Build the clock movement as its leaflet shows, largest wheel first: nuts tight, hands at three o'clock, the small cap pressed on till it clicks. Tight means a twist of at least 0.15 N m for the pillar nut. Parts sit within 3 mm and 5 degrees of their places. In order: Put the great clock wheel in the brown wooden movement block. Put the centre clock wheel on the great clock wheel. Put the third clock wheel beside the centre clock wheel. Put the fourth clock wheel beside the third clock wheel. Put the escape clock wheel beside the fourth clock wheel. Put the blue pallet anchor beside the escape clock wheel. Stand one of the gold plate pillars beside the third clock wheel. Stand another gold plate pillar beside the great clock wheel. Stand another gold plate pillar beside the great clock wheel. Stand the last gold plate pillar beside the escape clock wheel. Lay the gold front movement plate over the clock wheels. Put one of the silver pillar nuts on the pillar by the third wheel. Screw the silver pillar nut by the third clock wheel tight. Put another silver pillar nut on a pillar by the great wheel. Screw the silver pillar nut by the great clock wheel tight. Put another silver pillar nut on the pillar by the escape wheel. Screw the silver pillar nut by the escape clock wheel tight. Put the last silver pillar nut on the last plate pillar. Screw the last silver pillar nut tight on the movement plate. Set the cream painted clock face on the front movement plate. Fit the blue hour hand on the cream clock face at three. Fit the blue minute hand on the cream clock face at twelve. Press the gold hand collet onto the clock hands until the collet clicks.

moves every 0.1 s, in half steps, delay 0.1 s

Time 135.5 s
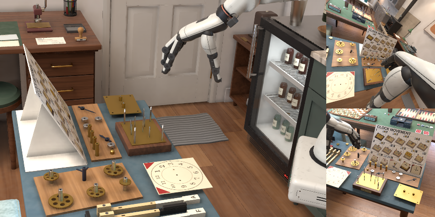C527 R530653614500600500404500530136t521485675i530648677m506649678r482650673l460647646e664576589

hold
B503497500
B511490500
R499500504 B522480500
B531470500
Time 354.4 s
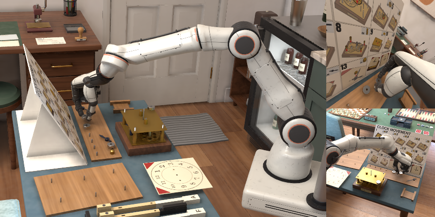C527 R442720664498600502427497568009t521544676i522584678m509564589r486560580l469560572e572632638

R502496500
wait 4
R502496501
hold
hold
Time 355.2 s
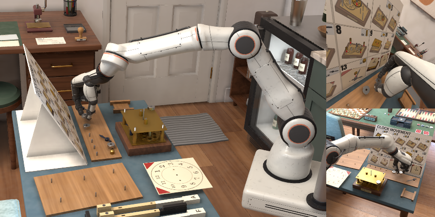C527 R442720664498600502427497568009t521544676i522584678m509564589r486560580l469560572e572632638

hold
R501488498
R500474492
R503452481500498500500
R511436470
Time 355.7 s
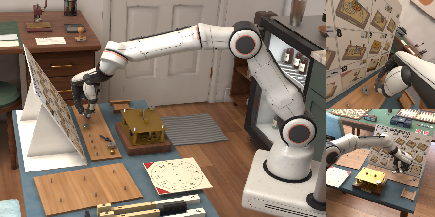C527 R441718663498600502427497568009t521544676i522584678m509564589r486560580l469560572e572632637

R527426458500498500500
R543428450500496500500
R561436446
R571448447500498498500
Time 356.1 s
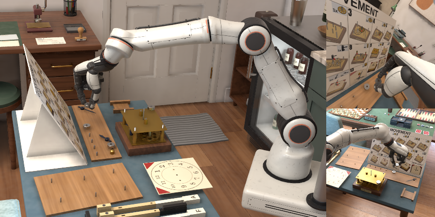C527 R446702654497600502425496566009t521544676i522584678m509564589r486560580l469560572e580627634

R578460448500496498500
R585468452
R589478453499496496500
R592484454
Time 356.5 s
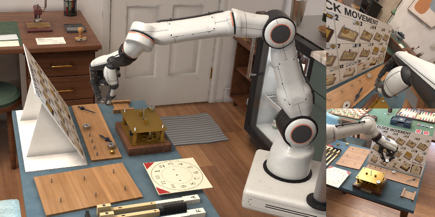C527 R463693643496600503424495565009t521544676i522584678m509564589r486560580l469560572e597619632

R597492459499496496500
R596498464
R597506468497496497500
R597514476
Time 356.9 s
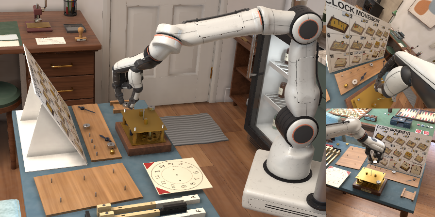C527 R483691634496600503422495563009t521544676i522584678m509564589r486560580l469560572e616615632

R588524490499498496500
R575532502
R550530510t502511498r499501499
R526522512
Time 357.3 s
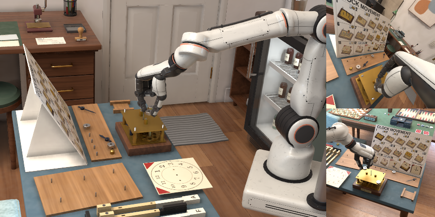C527 R501696630496600502421496561009t521544676i522584678m509563589r486560580l469560572e632615635

R508510508500498498500
hold
R502500501
hold
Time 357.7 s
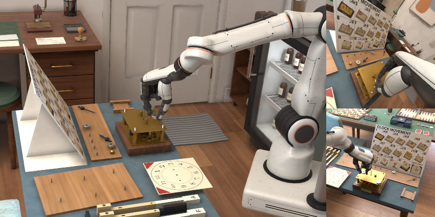C527 R504699632497600502421497561009t522544677i522584678m509563589r485561579l469560572e635615636

hold
R509500496
R520500491
R529500484
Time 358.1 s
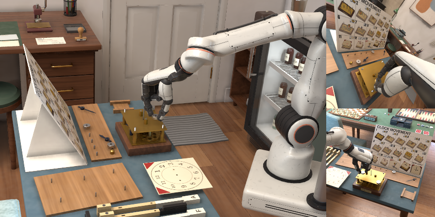C527 R506699631497600502421497561009t522544677i522584678m509563589r485561579l469560572e635615636

R531502482
R523502486
R518504491
R509506496
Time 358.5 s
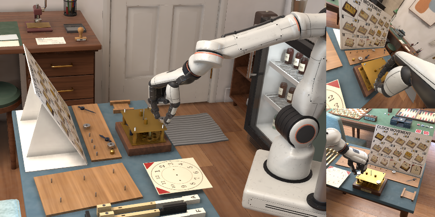C527 R511700628497600502421496561009t522544677i522584678m509563589r485561579l469560572e640616638

R502506500
R500508502
R500508502
R502506501
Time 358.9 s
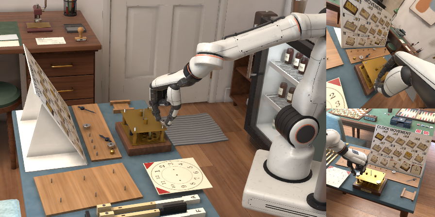C527 R512701627497600502421497561009t522544677i522584678m509563589r485561579l469560572e640616638

R502504501
R500502502
hold
R500500500
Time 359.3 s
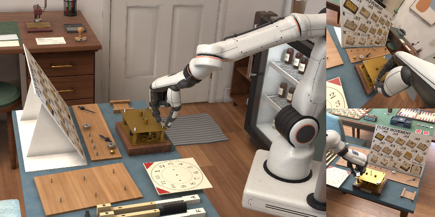C527 R512702627498600502421497561009t522544677i522584678m509563589r485561579l469560572e640616638

hold
hold
R502502501
R502506501
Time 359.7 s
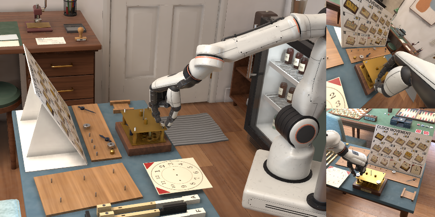C527 R512702627497600502421497561009t522544677i522584678m509563589r485561579l469560572e640616638

R500508502
R500506502500504502500
R500502502500522502500
R500500502500542500500
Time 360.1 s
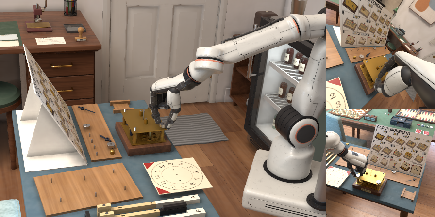C527 R512704627497600502423496563009t522544677i522585678m509563589r485561579l469560572e639616638

R500500502500552500500
R500500502500554500500
R500500502501554498500
R500500502501552498500
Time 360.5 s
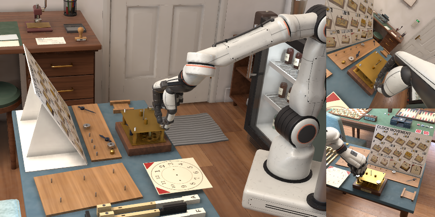C527 R512704627497600502452496588009t522544677i522584678m509563589r485561579l469560572e630614635

R500500502501532498500
R500500502500510498500
hold
hold
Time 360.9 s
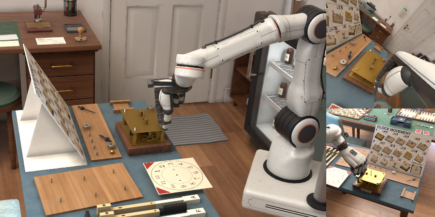C527 R512704628498600503470497595009t521544677i522584678m509563589r485561579l469560572e621614632

hold
hold
R500502502
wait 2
Rt502508498i501493498
Rt500503499i500498499
Rt500499500i500501500
Rt500499500i500501500
Rt500498500i500502500
Rt500498500i499502500
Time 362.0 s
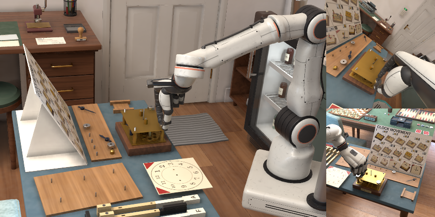C527 R512704628499600503470497595011t521542677i522586678m509563589r485561579l469560572e621614632

Rt500496500i499506500m500499503r500499502l500499502
Rt500497500l500500504
Rt501500500m500499510r500497509l500498505
Rm500499507r500498506l502497508
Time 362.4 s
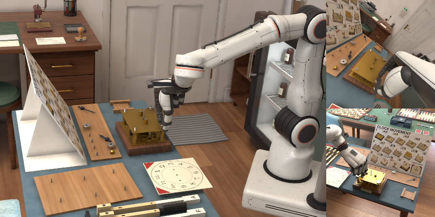C527 R512704628499600503470497595017t521539677i521592678m509562592r485560582l468559575e621614632

Rt500502500
R500496502m500498505r500500503l501500504
R500496502500494500500m500498505r500500503l500500503
R502498501500460500500r500500503
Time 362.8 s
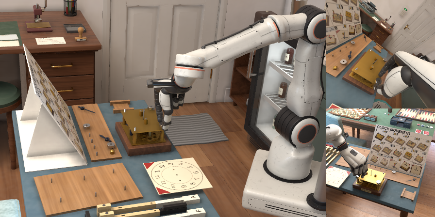C527 R512704628499600503469497595015t521541677i521593678m509560600r486558589l469557582e621614632

R504500501500422500500m499501503r500500503
R506498500498412500500r500500503l501499501
R506498499499418502500
R504498499499426502500m500501502r500500502
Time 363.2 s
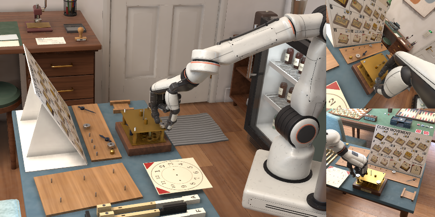C527 R512705627499600502425498566015t521541677i521593678m509560603r486558592l469556584e635615637

R502498501499440502500m500502502
R500496502497454503500
R502498501497458503500
R502498501499458502500
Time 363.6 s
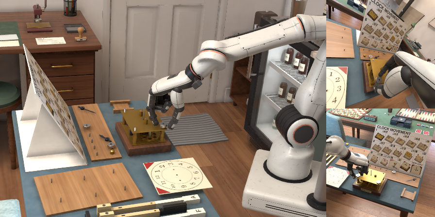C527 R512705627498600501404498528015t521541677i521593678m509562605r486557594l470555584e646617637

R501498504499460502500
R501498504499460502500
R500498502498462500500
R500498502498462500500
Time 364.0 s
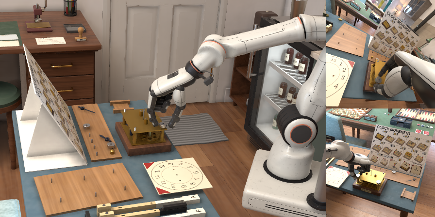C527 R513704627497600501400497498015t521541677i521593678m509562605r486557594l470555584e648617634

R500498502496462501500
R499498502496464501500
R498498500498478500500
hold
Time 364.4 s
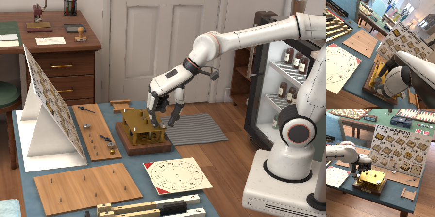C527 R512704628497600500404497471015t521541677i521593678m509562605r486557594l470555584e645617632

hold
R500500502498500500500
hold
hold
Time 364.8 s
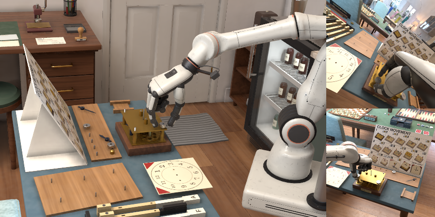C527 R512704628497600499405497470015t521541677i521593678m509562605r486557594l470555584e644616631

hold
hold
R502498500
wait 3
R485498514501500498500
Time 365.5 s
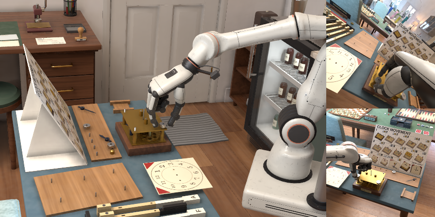C527 R512704627497600499405496470015t521541677i521593678m509562605r486557594l470555584e644616631

R474498521
R488500486
R514500449
R535498458
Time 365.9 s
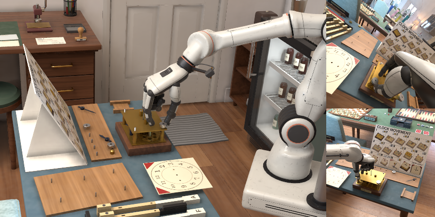C527 R509704628498600499405498470018t518538677i521593678m509562605r486557594l470555584e640616632

R538498497t504505499
R516498541
R489498563
R467500543
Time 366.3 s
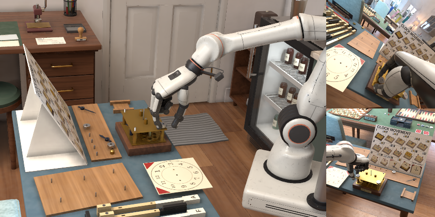C527 R515704626497600499405497470016t522541677i522595679m509562605r486557594l470555584e647617631

R463500507t499499500i500495499
R484500463i500499500
R513500437
R535498458t503502500
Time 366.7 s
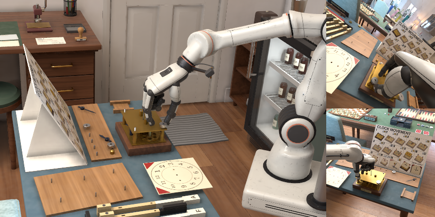C527 R509704628499600499405498470017t518539677i522592678m509562605r486557594l470555584e640616632

R538498497t504505500
R518498541t501502500
R489498565
R466500544
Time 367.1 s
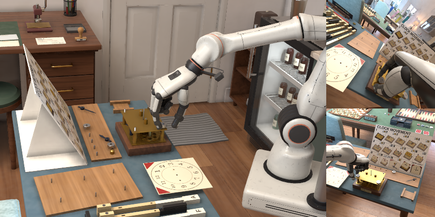C527 R515704626497600499405497470017t522541677i522595679m509562605r486557594l470555584e647617631

R462500505i500495499
R486500460
R516500438i500499500
R536498456
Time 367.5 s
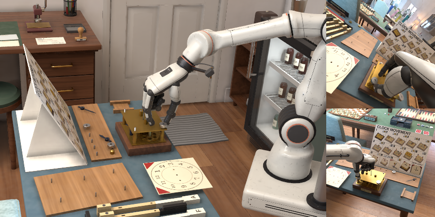C527 R509704629499600499405498470017t519539677i522592678m509562605r486557594l470555584e640616632

R538498495t504505499
R516498539t501501500
R487498563
R466500546i499498499
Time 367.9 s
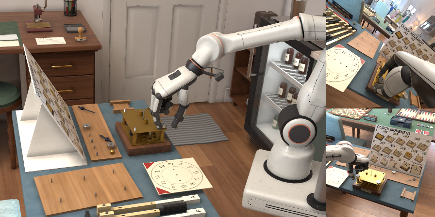C527 R515704626497600499405497470015t522541677i522594679m509562605r486557594l470555584e647617631

R464500505
R484500463
R514500439
R534498456
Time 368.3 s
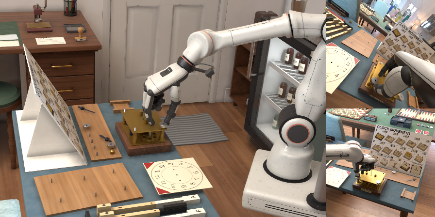C527 R509704630498600499405498470015t521541677i521592678m509562605r486557594l470555584e640616632

R538498497t503505499
R516498541
R489498563
R466502544t500499500
